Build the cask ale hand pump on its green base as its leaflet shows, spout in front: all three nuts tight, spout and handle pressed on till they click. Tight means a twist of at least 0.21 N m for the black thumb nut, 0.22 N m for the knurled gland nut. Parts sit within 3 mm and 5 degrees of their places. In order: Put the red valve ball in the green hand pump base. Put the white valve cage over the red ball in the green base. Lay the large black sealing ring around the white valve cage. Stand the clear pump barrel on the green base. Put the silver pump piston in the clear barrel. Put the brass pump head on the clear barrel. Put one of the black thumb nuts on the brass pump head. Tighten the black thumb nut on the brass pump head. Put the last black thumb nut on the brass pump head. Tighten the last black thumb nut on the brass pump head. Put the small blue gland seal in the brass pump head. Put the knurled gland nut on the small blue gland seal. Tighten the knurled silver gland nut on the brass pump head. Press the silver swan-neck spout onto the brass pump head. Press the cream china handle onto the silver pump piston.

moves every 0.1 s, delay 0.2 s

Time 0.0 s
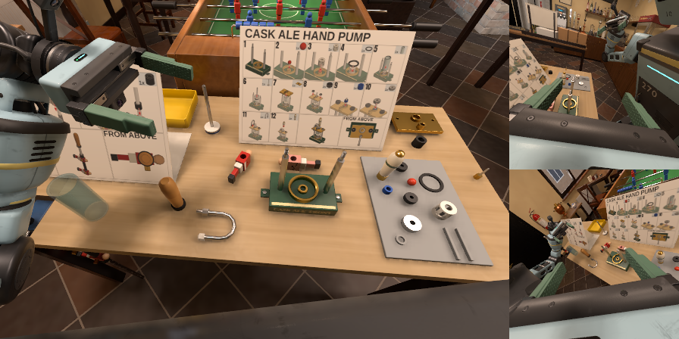C554 R572522284429541558571536560110e639570244 L473546314597514479479498402110e400587269

hold
R500497500 L500497500
R500490499e500491500 L500489500e495486499
R500481499501500500500e499483500 L500480499501500500500e493475497
R500475499e500477499 L500474499e493469497
R500473499e502473499 L500473500e495470499
R500474499e502474498 L500474500e496471499
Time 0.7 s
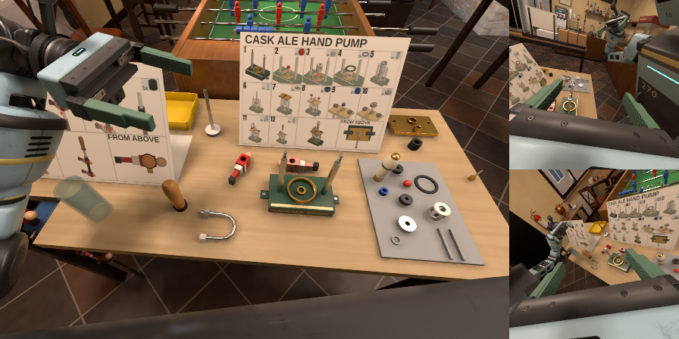C554 R571521285429540558571536561110e639570246 L473545316597515479479499402110e398585271

R500479500e500479498 L500479500e498474497
R500482501e498483498 L500483500e498476495
R500488502e495489498 L500489501e499478493
R500496502499500500500e496496498 L500498501499500500500e499488494
R500501501
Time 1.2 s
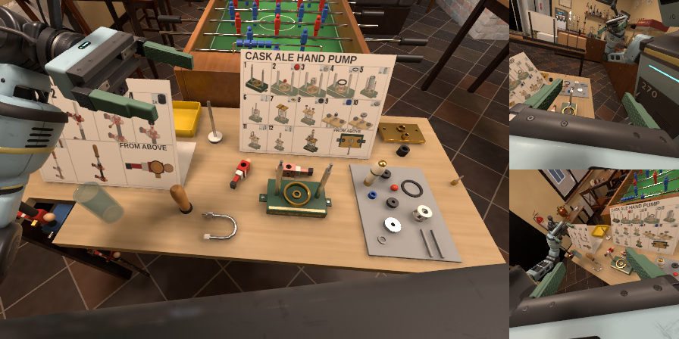C554 R571522290429541558571536561110e638571249 L472546321597515479479499402110e396583274

hold
hold
hold
R503514507500500497500
R507530516499499494500
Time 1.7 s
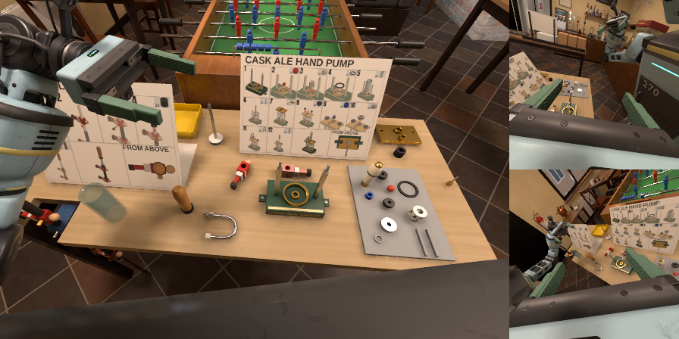C554 R571524291429541558571537561110e638573250 L472548322597514479479498402110e396584274

R510541521499498493500
R513546522499498492500
R515549523498499491500
R516548524498499491488
R515548524498498491500
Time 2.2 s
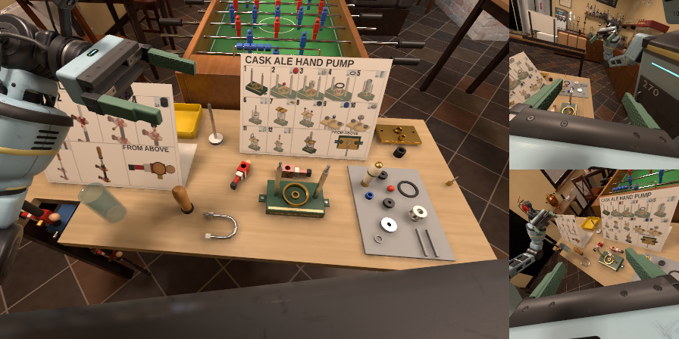C554 R576546302434551555573528562110e630588246 L472548322597515479479498402110e396584274

R513548523499498491472
R513549524499498491500
R513548524498498491481
R513547523498498491500
R513548524498498491481
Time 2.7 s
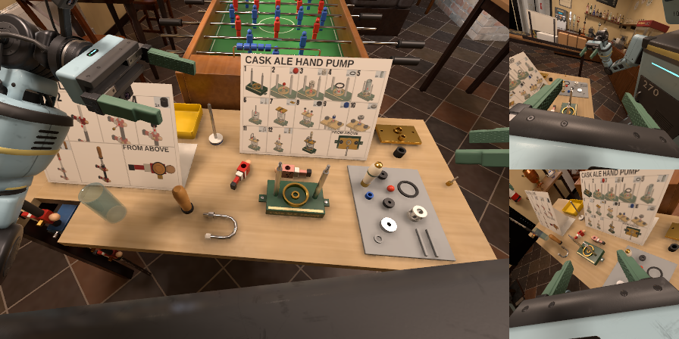C554 R584572315441563550574518565067e624598240 L472548322597515479479498402110e396584274

R514548524498498492500e495506497
R514546523499498492494e495505500
R513546523499498492500e497503502
R513546523498498491500e498501504
R513547523498498492500
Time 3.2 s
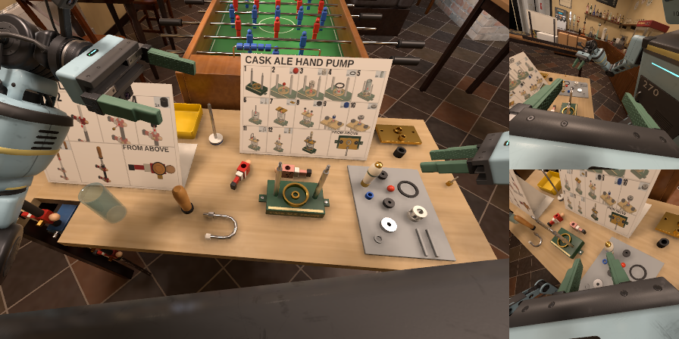C554 R591598327449573545573509568045e622600238 L472548322597515479479498402110e396583274

R513547522498498492500
R511548519498498492500
R509546516499498493500e494504508
R506538510499499495500e493506504
R503527504500499497500e495505500
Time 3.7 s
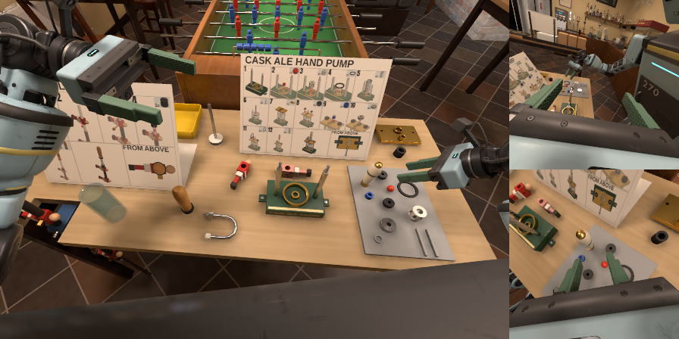C554 R597625338458581539570502572045e620601242 L472548322597515479479498402110e396584274

R501515501500500498500
hold
hold
hold
R501506501
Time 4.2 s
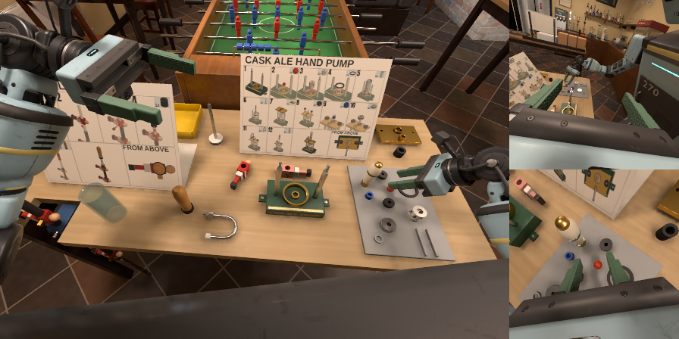C554 R597632339460583539570500572045e618602242 L472548322597514479479498402110e396584274

R501513501
R500518501
R500519501
R501516500
R501511500
R500506500
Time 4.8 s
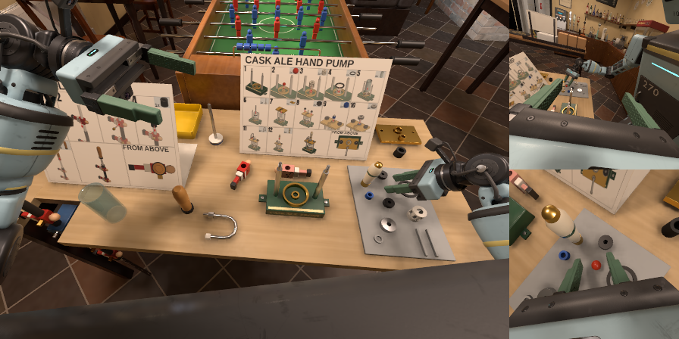C554 R598641339460583539570500572045e617604242 L472548322597514479479498402110e396584274

hold
hold
R500500500500500500483
hold
hold
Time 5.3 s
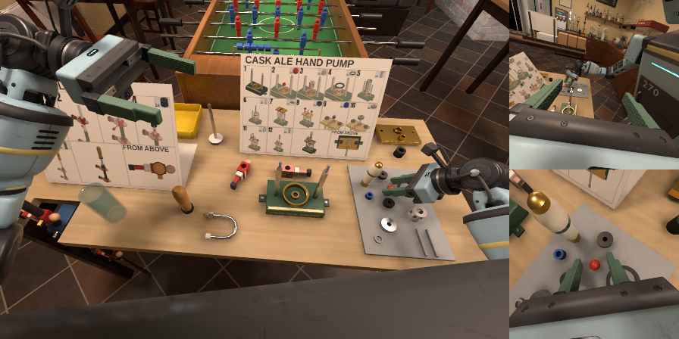C554 R598642340460583539570500572045e616604241 L472548322597514479479498402110e396584274

hold
R500500500500500500482
hold
hold
hold
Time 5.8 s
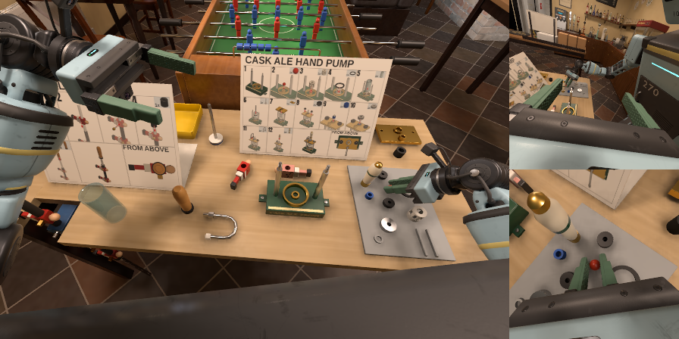C554 R598642340460583539570500572018e616604241 L472548322597514479479498402110e396584274

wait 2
R499489499500501500500
R497479497499503500500e502499498
R488476490499507499500e499502491
R477478482498511499500e496506484
R467481477498514499500e491509482 L499500500
R461484475498515499500e486513484
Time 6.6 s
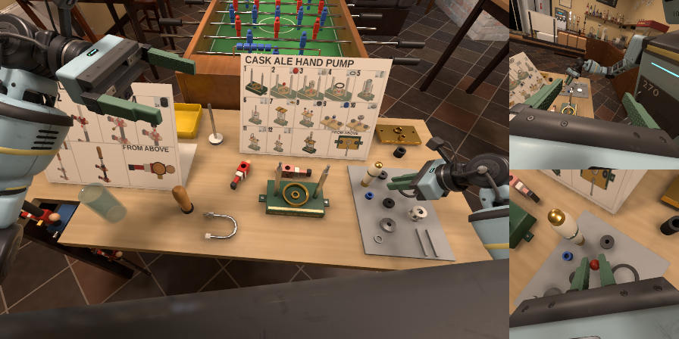C554 R594634336464584541575500566018e616605237 L472548322597514479479498402110e396584274

R456488475498515499500e480515487
R454492477498516499500e475517491
R452494479499516499500e470518495
R452496480500516500500e467519498
R458496486500513500500e471516503
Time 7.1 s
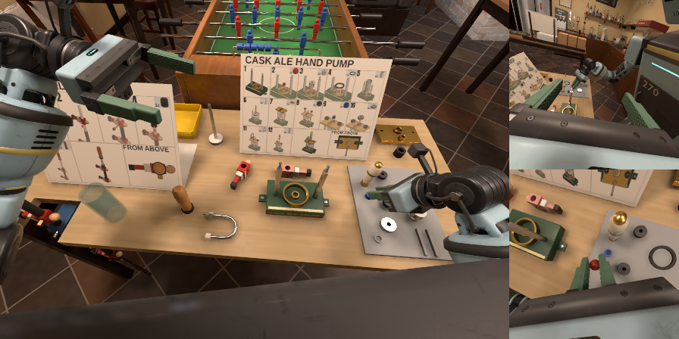C554 R569627322480586547592500539018e604614231 L472548322597514479479498402110e396584274

R465496492500510500500e482508510
R466496496501509500500e508495523
R467497498501508500500e534478540
R471499500501507501500e541467554
R474501502500507501500e531464558
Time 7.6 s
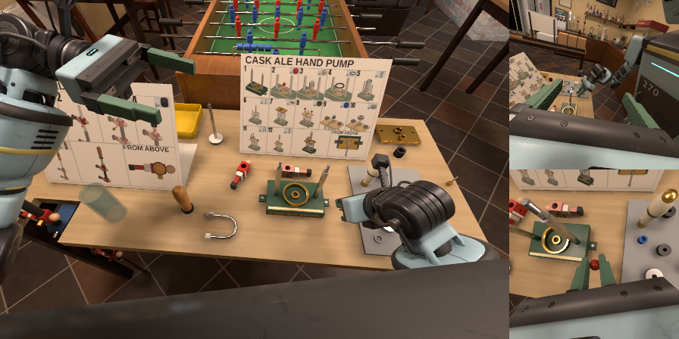C554 R548625317491585552598499520018e603614241 L472548322597514479479498402110e396583274

R474502503500507501500e513469557
R470500512501509501500e493475558
R466500522501511501500e476482557
R473500529501510500500e472488543
R484503529501508500500e479493527
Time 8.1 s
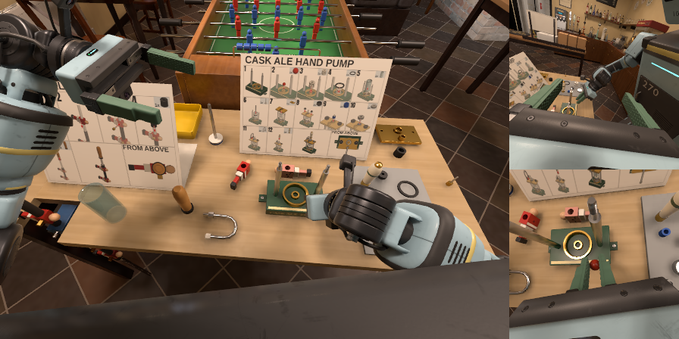C554 R534625321497584555600499506018e605599272 L472548322597515479479498402110e396583274

R493507520501505501500e490495514
R497510511e498495507
R500507504e501497503
R500503501e501499501
hold
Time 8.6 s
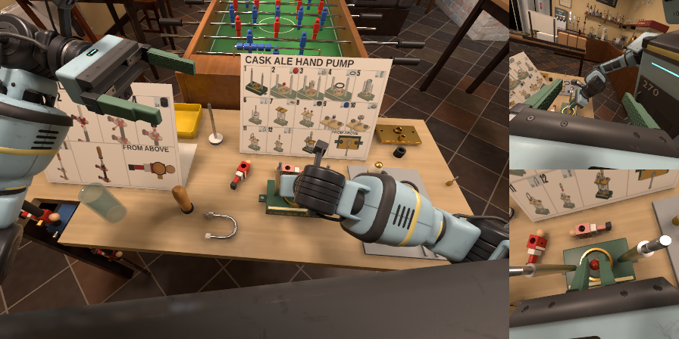C554 R528628332503583556600500495018e599596280 L472548322597515479479498402110e396583274

hold
R500504500
R500509500e502497501
R500512501e503495503
R500512502e503495504
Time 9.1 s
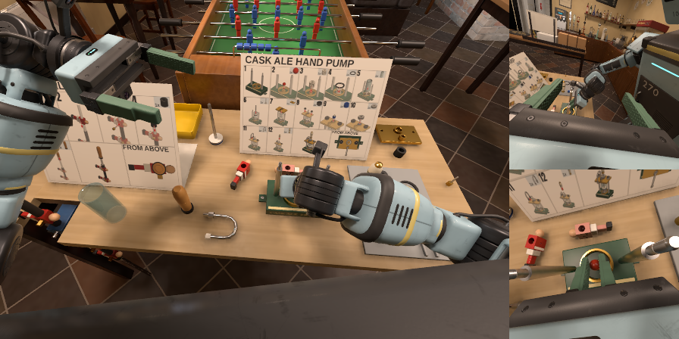C554 R528630332503583556600500495018e600596280 L472548322597514479479498402110e396583274

R500512501e502496503
R501509500e502496502
R500505500e501497501
hold
R500501500
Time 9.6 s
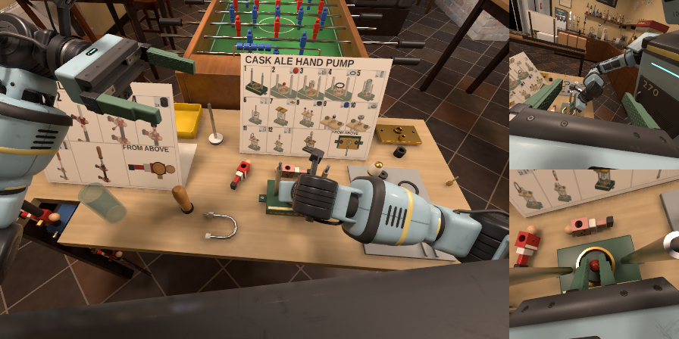C554 R528635332503583556600500495018e601594282 L472548322597514479479498402110e396583274

hold
R500501500500500500515
R500501500500500500512
hold
hold
R500498499
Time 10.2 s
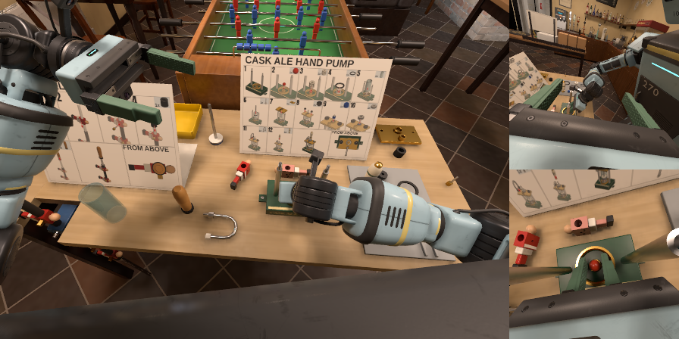C554 R528635332503583556600500495030e601594281 L472548322597514479479498402110e396583274

R499490494
R499482488500501500500e501492507
R499480484499504500500e500488511
R502481482498507500500e499487512
R509481480497511501500e502485512
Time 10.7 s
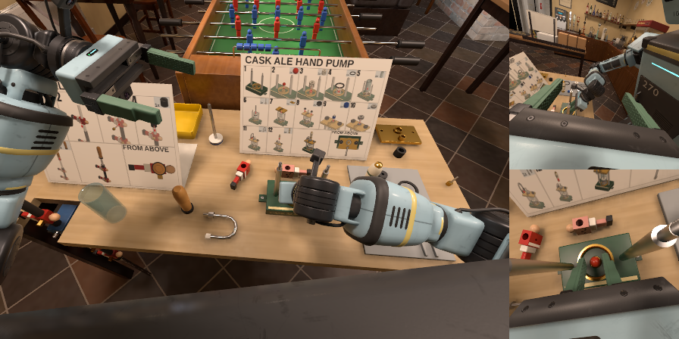C554 R528630329503583556600500494030e601591284 L472548322597514479479498402110e396583274

R519480479497514500500e508481511
R533480482497516500500e518472508
R545481487497518500505e529464503
R552486491498519500500e536460497
R555489494498518499509e537460490
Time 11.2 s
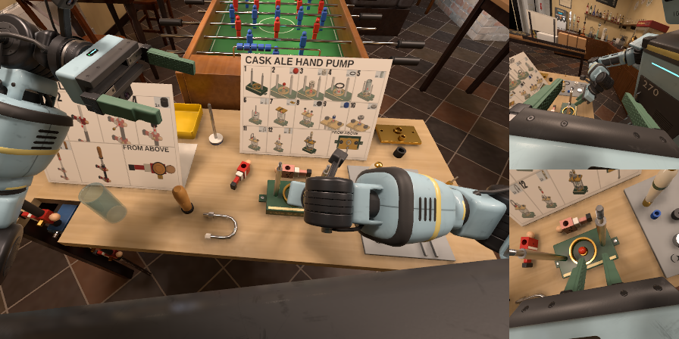C554 R538620319515585550596500471030e609578288 L472548322597514479479498402110e396584274

R556492495499517499500e538469480
R557495497499517499508e536477472
R556499499500517499500e532482469
R555501502501516498504
R555504503501516498500
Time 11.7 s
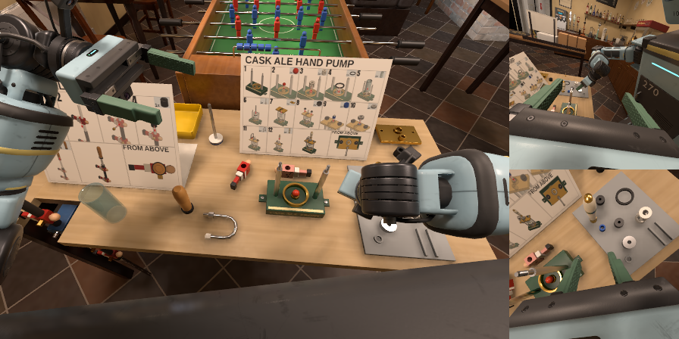C554 R571615316532586540579499439051e628563277 L472548322597514479479498402110e396584274

R554505503502516498500
R554509503502517497500
R551513502503517497500
R545517501503516496500
R536518501503513497500
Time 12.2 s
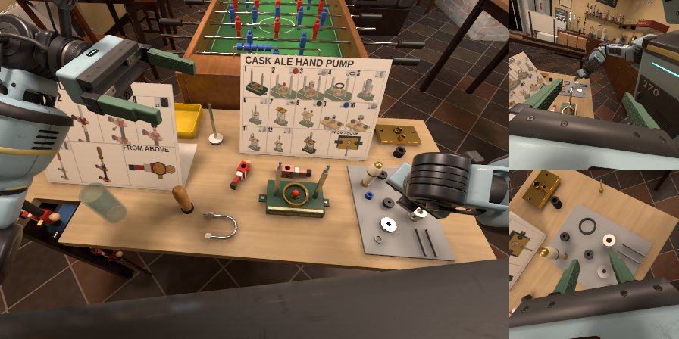C554 R597619318546583532559498419055e638556262 L472548322597514479479498402110e396584274

R521520501503509498500
R509519500
R502512500501501499500
hold
hold
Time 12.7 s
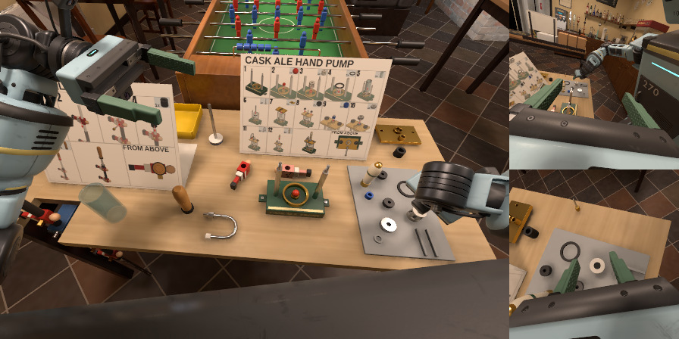C554 R611629318554580527544500410055e639558260 L472548322597515479479498402110e396584274

hold
R499507500
R499514499e497503505
R500518499
R500518501
R500516500
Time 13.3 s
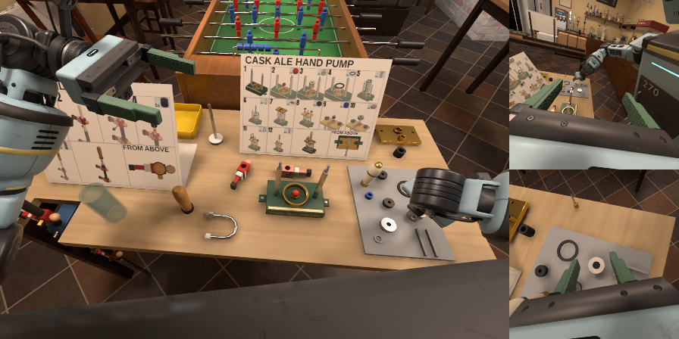C554 R611633318554579527544500410055e638559262 L472548322597514479479498402110e396584274

R500510500
R500505500
R500502500
hold
R500500499499500500486
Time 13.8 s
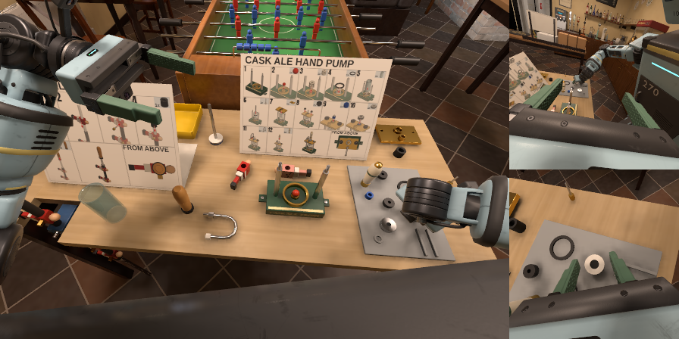C554 R611638318554580527544500410055e637562262 L472548322597514479479498402110e396584274

hold
hold
hold
R500500501500501500483
hold
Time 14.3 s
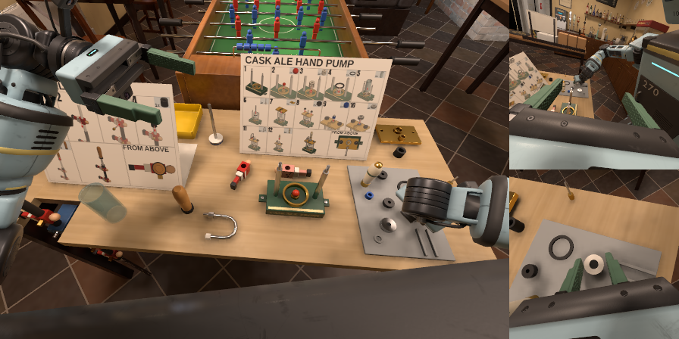C554 R611639318554580526544499410041e637562262 L472548322597514479479498402110e396584274

hold
hold
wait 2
R499492500500499501500
R497484500500498501500
R489479502499494501500
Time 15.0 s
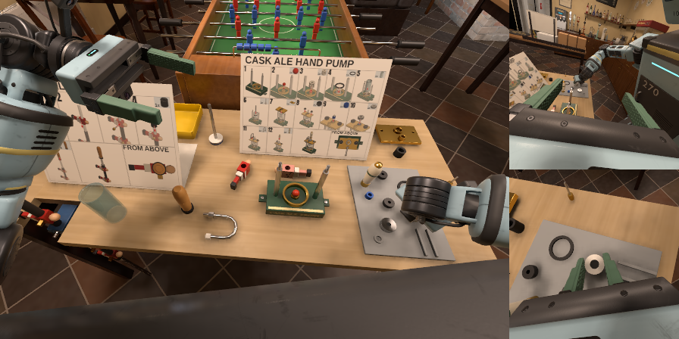C554 R610637318554580526544500410033e637561262 L472548322597514479479498402110e396584274

R477478503498490502500
R464477502498487502500
R455478499497485503500
R450481497497484503500
R448485497498484502500e485507524
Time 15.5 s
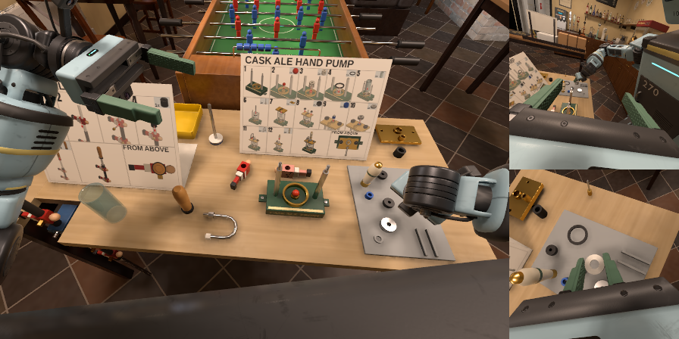C554 R596626318545583533560499420033e636560265 L472548322597514479479498402110e396584274

R448488496499484501500
R448489496500484501500
R447492495500485502500
R447494496500485501500e471514530
R445497498501484501500e467508534
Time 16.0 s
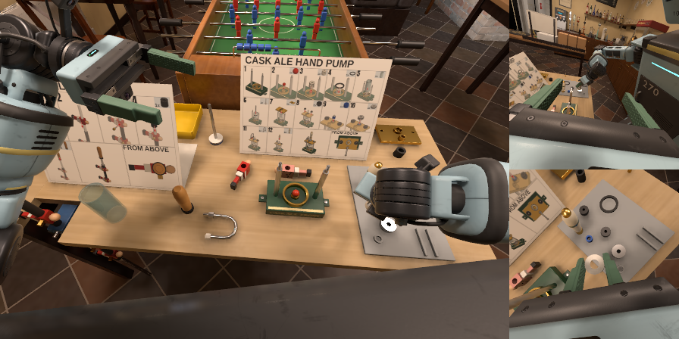C554 R564619316530585544583500444033e626566278 L472548322597515479479498402110e396584274

R445499500501483501500e464497536
R447500505502483500500e462493534
R450501511502483499500e464496528
R457504519503483499500e472500519
R465505526503483500500e481498512
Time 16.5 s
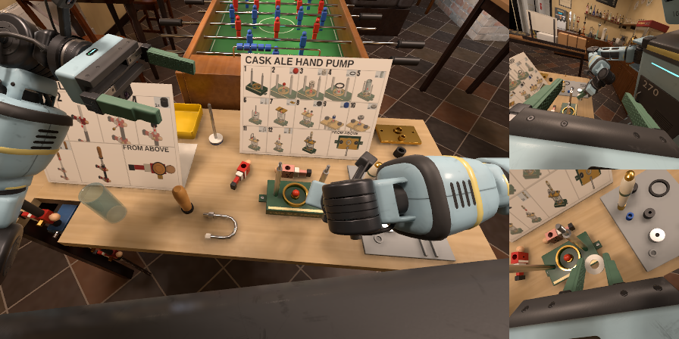C554 R539618318517583553595500469033e606567296 L472548322597514479479498402110e396583274

R479506530503485500500
R490507529503488499500
R497509519503492500500
R500510509502496500500
R501508503
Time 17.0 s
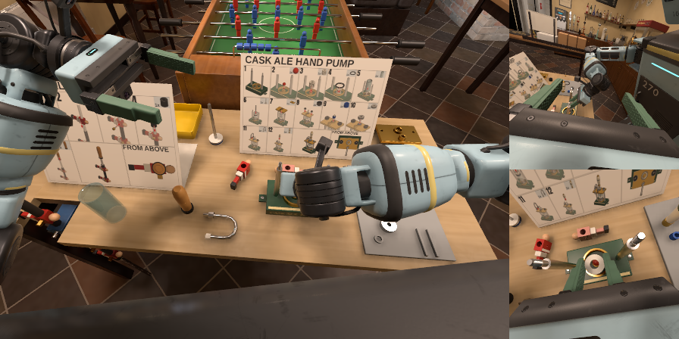C554 R528622331504580560600500494033e602566299 L472548322597514479479498402110e396583274

hold
hold
hold
R500505500
R500510500
R500516501
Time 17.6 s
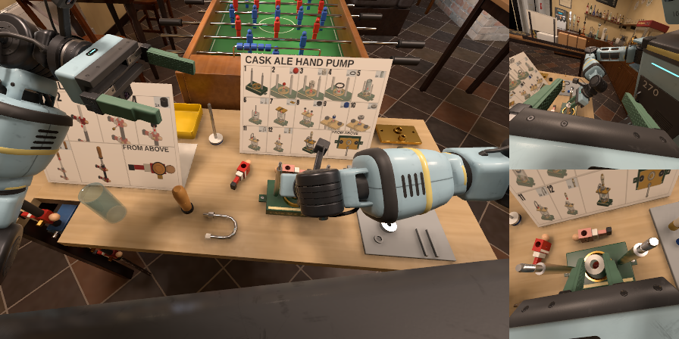C554 R528624332504580560600500495033e602567298 L472548322597514479479498402110e396583274

R500518501
R500516500e498505499
R500512499
R500506500
hold
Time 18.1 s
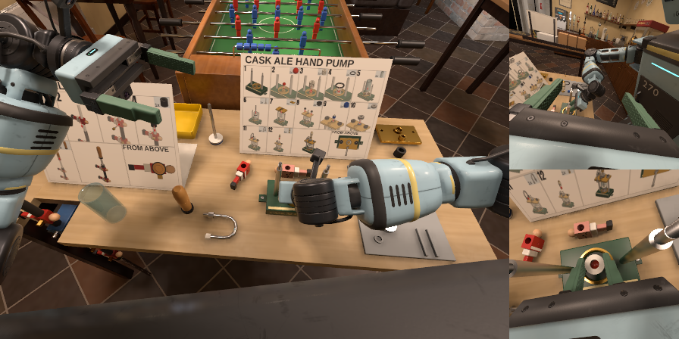C554 R528632332504580560600500495033e601570298 L472548322597515479479498402110e396583274

hold
R500501500500500500514
hold
hold
hold
R500495496
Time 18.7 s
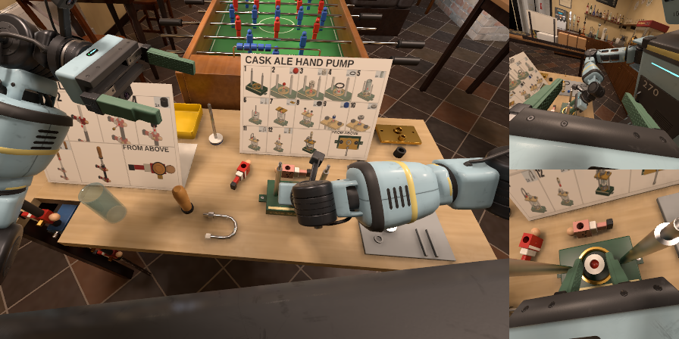C554 R528633332504580560600500495047e601571298 L472548322597514479479498402110e396583274

R499486489
R499482484
R500485482499501500500
R506490479499503501500
R516495476499505501500e511499494
